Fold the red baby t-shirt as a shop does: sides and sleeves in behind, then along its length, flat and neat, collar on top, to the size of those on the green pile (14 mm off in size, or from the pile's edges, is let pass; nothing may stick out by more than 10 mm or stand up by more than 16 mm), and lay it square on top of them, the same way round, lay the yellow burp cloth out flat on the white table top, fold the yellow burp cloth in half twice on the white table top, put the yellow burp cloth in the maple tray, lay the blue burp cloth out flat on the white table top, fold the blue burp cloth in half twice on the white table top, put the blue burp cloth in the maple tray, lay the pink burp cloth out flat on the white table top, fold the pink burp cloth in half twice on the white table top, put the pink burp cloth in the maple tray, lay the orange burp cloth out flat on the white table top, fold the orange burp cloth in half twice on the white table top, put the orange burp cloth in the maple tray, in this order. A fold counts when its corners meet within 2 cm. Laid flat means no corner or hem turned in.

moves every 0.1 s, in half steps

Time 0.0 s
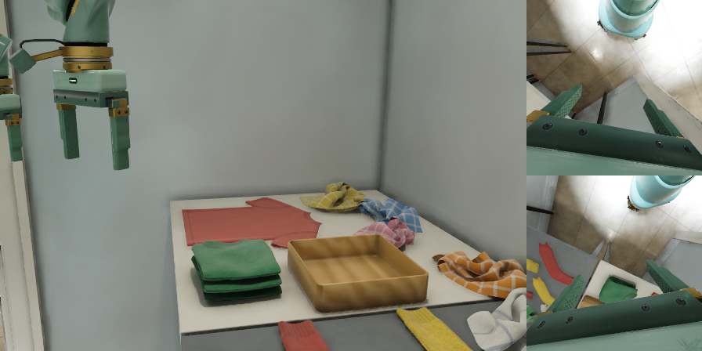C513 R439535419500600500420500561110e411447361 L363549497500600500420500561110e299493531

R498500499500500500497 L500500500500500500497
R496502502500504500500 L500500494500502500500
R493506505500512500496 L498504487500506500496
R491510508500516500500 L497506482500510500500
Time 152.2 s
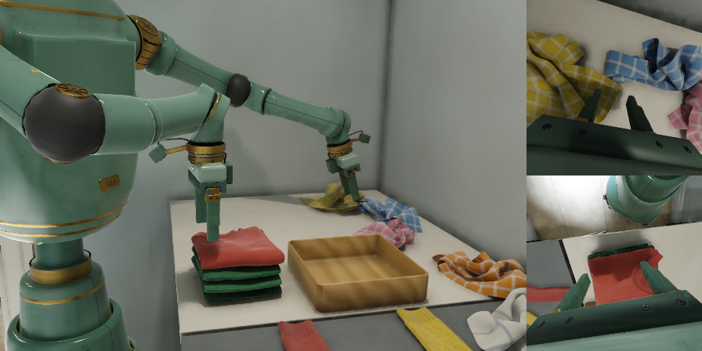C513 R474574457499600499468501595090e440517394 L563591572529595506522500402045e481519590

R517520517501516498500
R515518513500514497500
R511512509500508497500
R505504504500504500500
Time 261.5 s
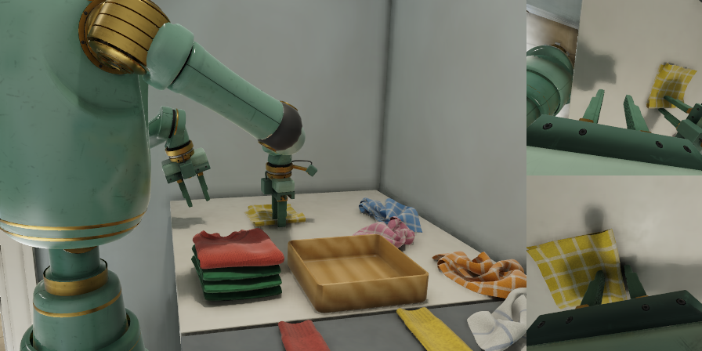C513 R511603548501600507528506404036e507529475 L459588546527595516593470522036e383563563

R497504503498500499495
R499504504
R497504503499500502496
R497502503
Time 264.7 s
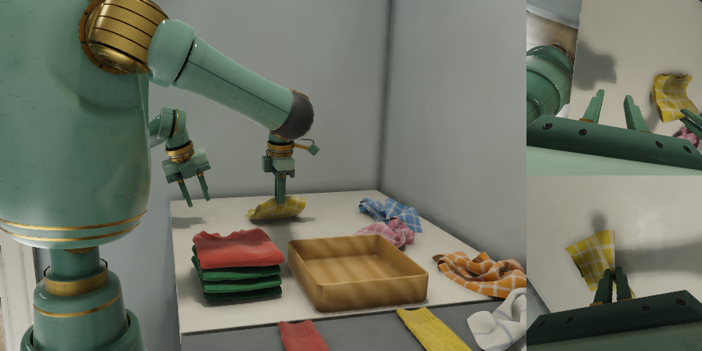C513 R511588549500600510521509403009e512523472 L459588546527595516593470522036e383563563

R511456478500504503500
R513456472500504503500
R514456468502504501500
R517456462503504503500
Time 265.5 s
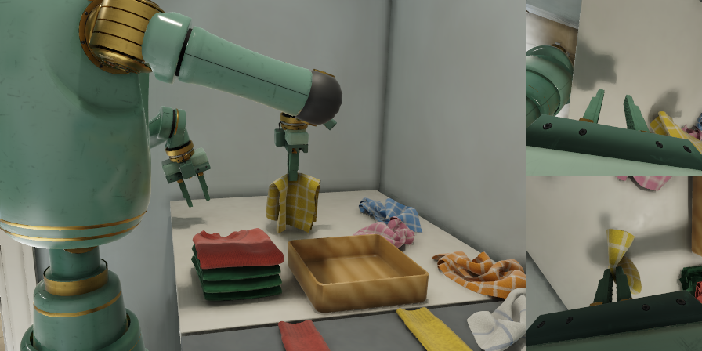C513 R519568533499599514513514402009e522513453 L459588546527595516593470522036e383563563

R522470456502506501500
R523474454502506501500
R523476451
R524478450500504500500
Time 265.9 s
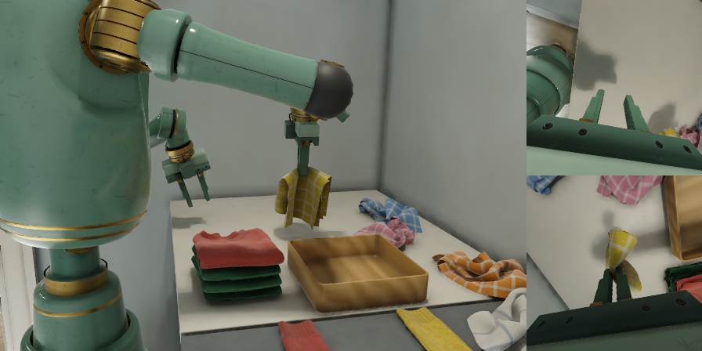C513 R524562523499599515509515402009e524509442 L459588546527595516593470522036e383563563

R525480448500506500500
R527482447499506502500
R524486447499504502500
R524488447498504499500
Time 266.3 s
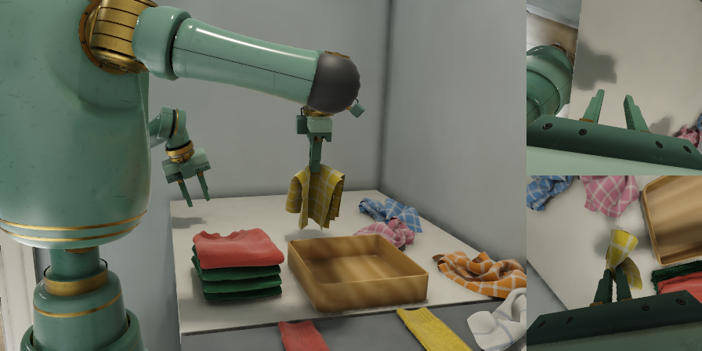C513 R530558511499599515505515401009e524506431 L459588546527595516593470522036e383563563

R520492449500504500500
R519496450500504500500
R519500450
R517502452499502502500
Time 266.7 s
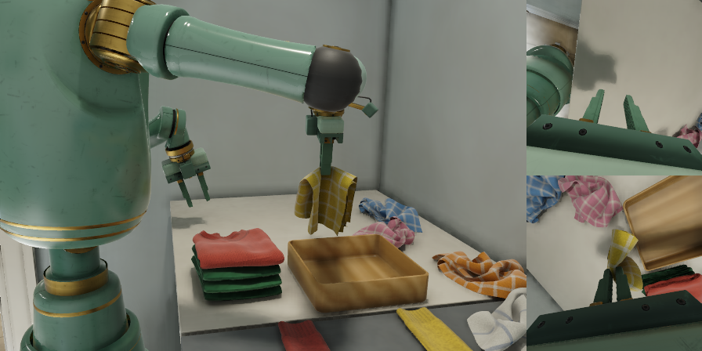C513 R534557500500599515502515401009e523504420 L459588546527595516593470522036e383563563

R515504455499502502500
R512506458
R512508458
R512508461500502500500
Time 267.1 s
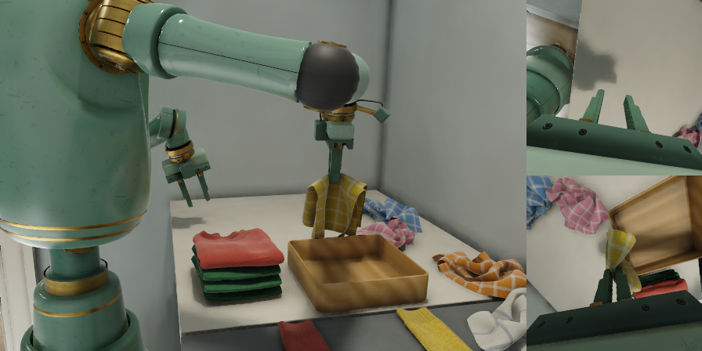C513 R537559490499599515501515401009e520503412 L459588546527595516593470522036e383563563

R513510466
R510510469
R506508474
R503504484
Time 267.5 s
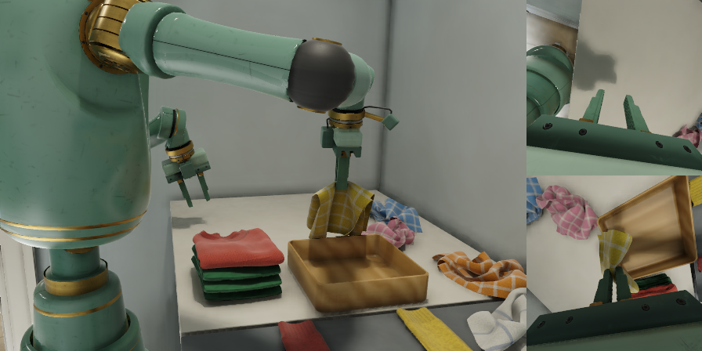C513 R540561483499599515500515401009e517503406 L459588546527595516593470522036e383563563

hold
R498500499500502500500
hold
hold
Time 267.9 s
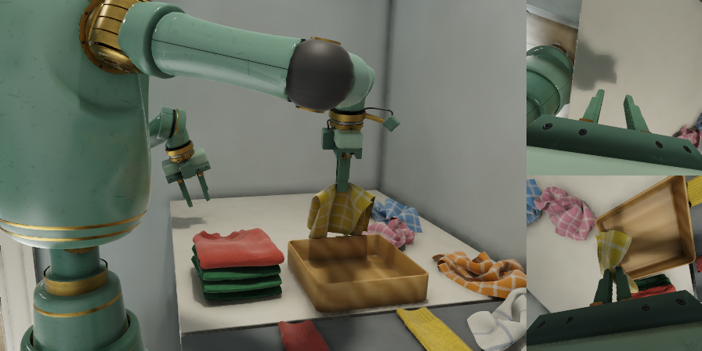C513 R540561482499599515500515401009e517503406 L459588546527595516593470522036e383563563

R499498502
R500498500
R502500494500496500500
R504502485501492498500
R506504481503490500500
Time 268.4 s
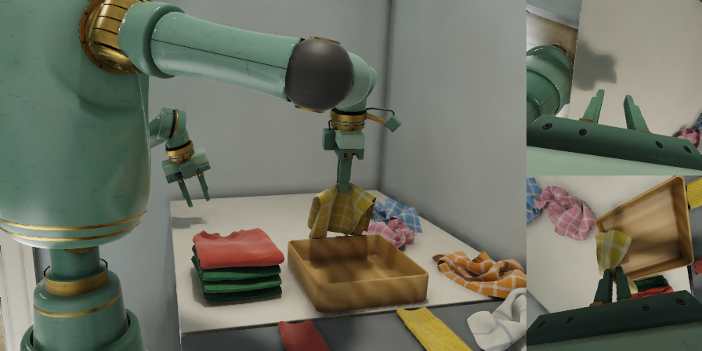C513 R540561481499599515503515401009e516502404 L459588546527595516593470522036e383563563

R507508480503488500500
R507512477503488500500
R507516477503488500500
R505522478504488501500
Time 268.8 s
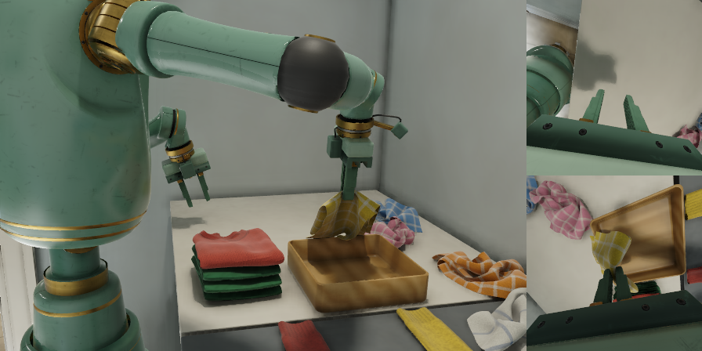C513 R542564476498599517512517402009e514502401 L459588546527595516593470522036e383563563

R505528478503488500500
R507534480503490500500
R505542478503490500500
R504542477503492500500
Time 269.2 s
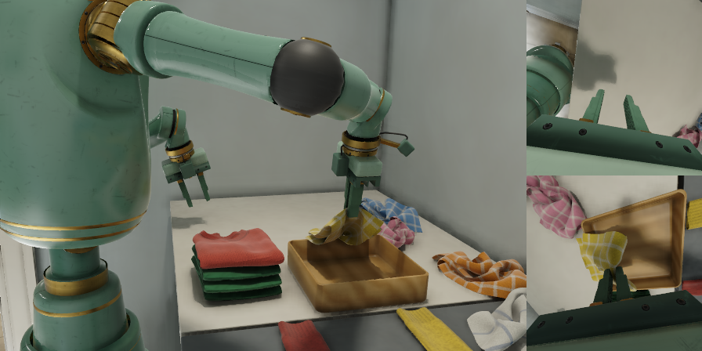C513 R543572471496598519520520404009e512504398 L459588546527595516593470522036e383563563

R504540477
R504540477500498500500
R504540474
R505536473500498500500
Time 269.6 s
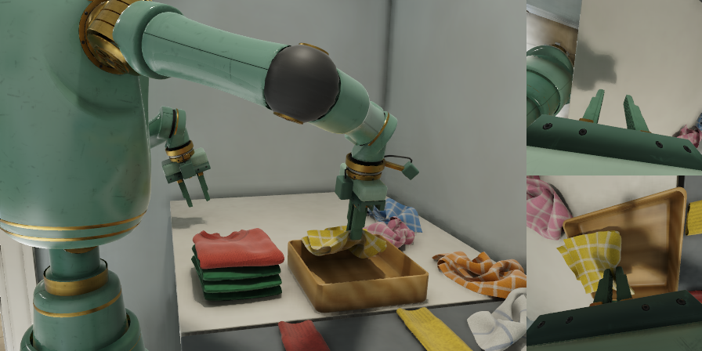C513 R544580467495598520522520405009e511505397 L459588546527595516593470522036e383563563

R506534474
R505534475498498499500
R504534474
R504532474
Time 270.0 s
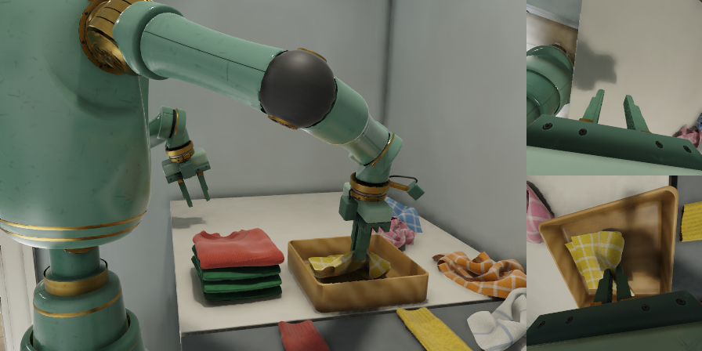C513 R545589460495598519524520405009e510507396 L459588546527595516593470522036e383563563

R505528475498500499500
R505526478
R503526481
R504522483498500499500
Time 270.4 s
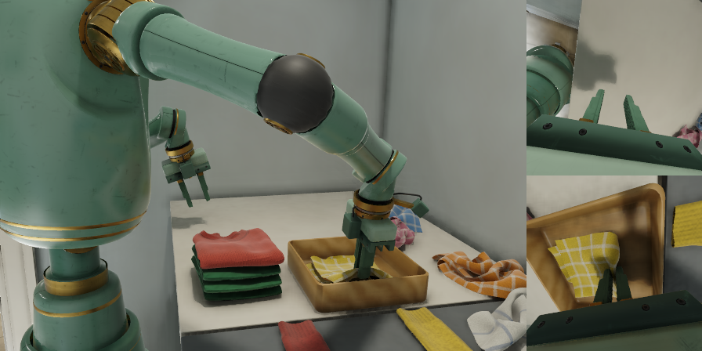C513 R546596455495598518524519405009e509508395 L459588546527595516593470522036e383563563

R503516484
R501508490
R500502497
hold
hold
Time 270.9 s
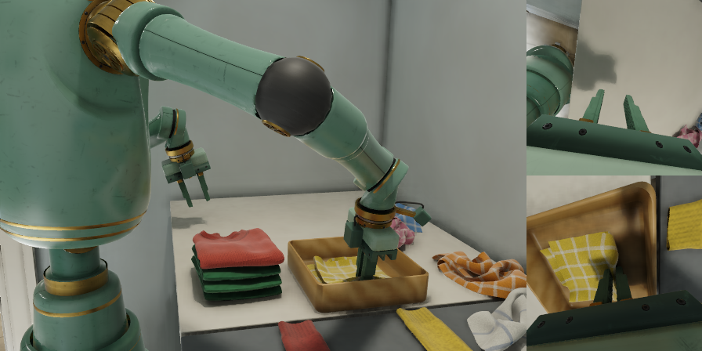C513 R547598453496598518524518405009e509509395 L459588546527595516593470522036e383563563

hold
hold
R500498503
hold
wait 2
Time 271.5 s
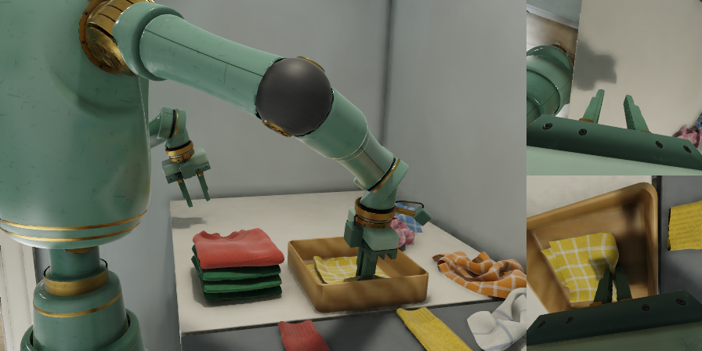C513 R547598454496598518524518405009e509509395 L459588546527595516593470522036e383563563

R500504497493500499514
R500508494487500497524
R500508494484500497500
R500504494484500497514
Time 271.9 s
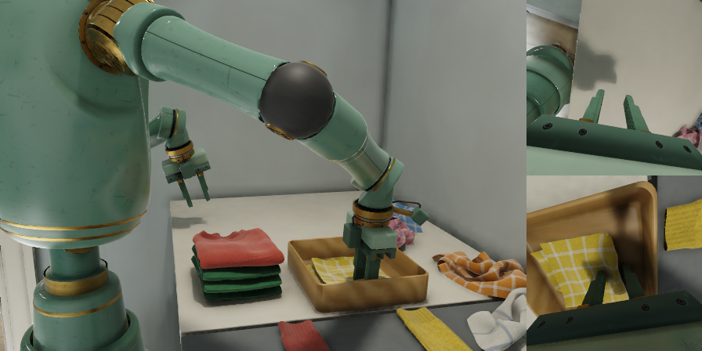C513 R547600453497599510524510403033e510510397 L459588546527595516593470522036e383563563

R501500498487500497500
R500494503493500496500
R499478502
R497458500
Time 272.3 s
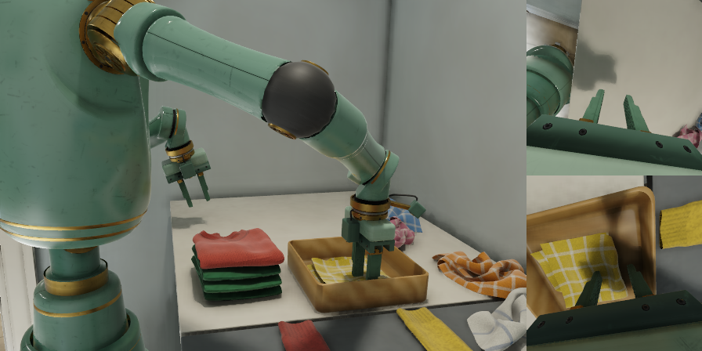C513 R547596453499600504524504403047e510510398 L459588546527595516593470522036e383563563

R498440506506500502500
R498434509512500505500
R498458506510500503500
R500486503
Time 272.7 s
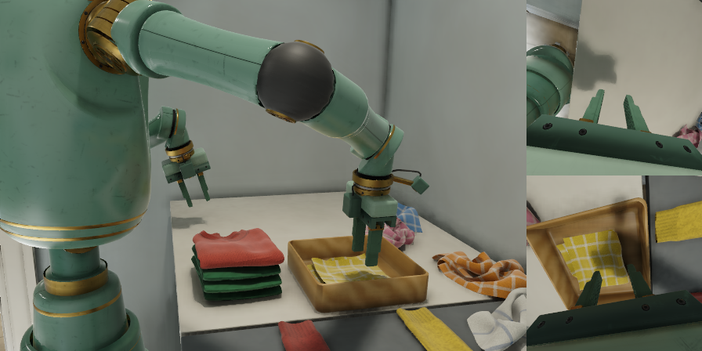C513 R547586454498600509524510403047e509504394 L459588545527595516593470522036e383563563

hold
hold
R505502510497500500496
R512506520496502499490e516508524
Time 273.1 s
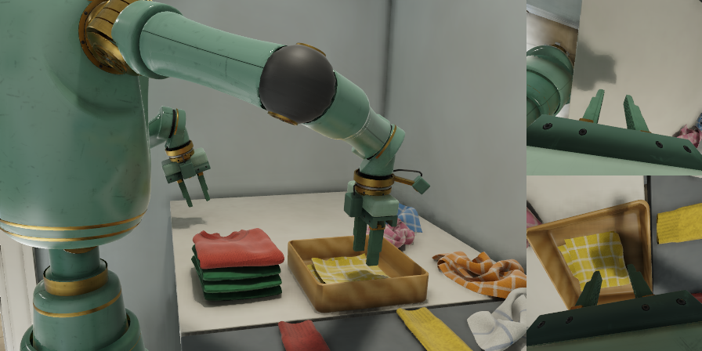C513 R547586455497600509524509403047e510505395 L459588545527595516593470522036e383563563

R514510527494502498500
R515510529494500498493
R515516529493502499500
R517518530491502498495
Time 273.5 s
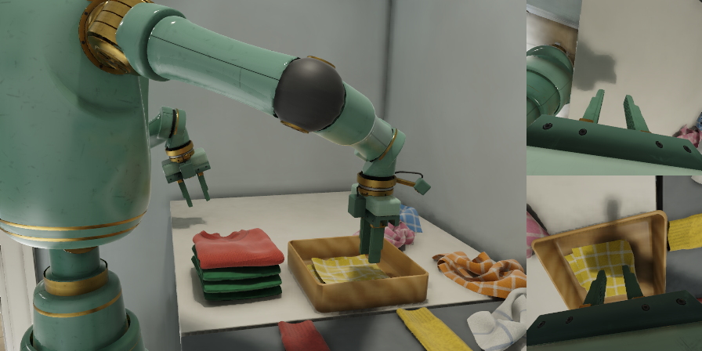C513 R551590462498600504522504403024e514509402 L459588545527595516593470522036e383563563

R516522527
R515524526494500498500
R512528520
R510528516
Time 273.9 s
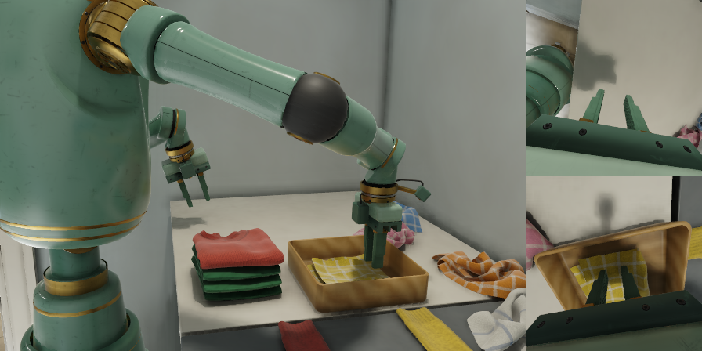C513 R555596467499600500522500402025e516514411 L459588546527595516593470522036e383563563

R508526512
R505522510
R500514506
hold
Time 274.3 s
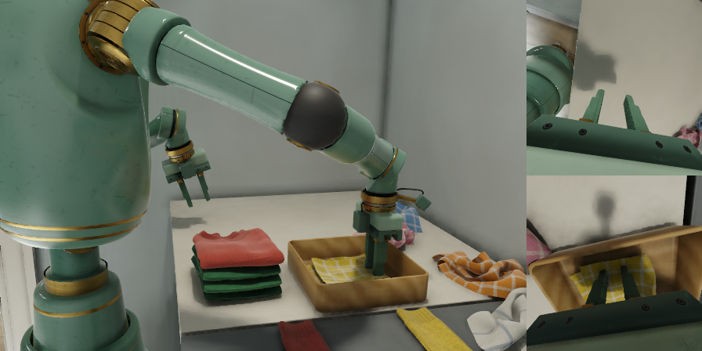C513 R555600469499600500522500403025e517517414 L459588546527595516593470522036e383563563

R497498503
R495498506
R489500509
R488500511
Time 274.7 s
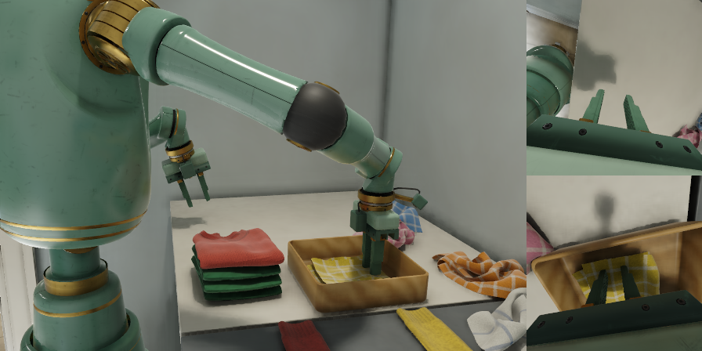C513 R554600470500600500522500403025e517517415 L459588546527595516593470522036e383563563

R489498509
R489498509
R489498509
R492498506
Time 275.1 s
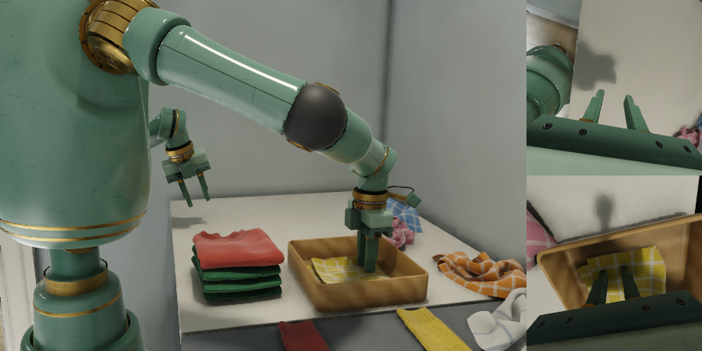C513 R552600472500600500522500403025e517517415 L459588546527595516593470522036e383563563

hold
R499500502
hold
hold
hold
